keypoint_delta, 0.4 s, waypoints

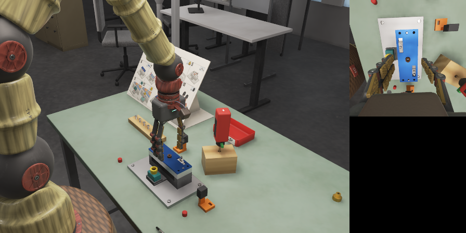R -19 623 854, 0 100 0, 80 0 60, 72. Camera 735, 0 51 86, 100 0 0

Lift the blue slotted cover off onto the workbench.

R501519500499499499499500499
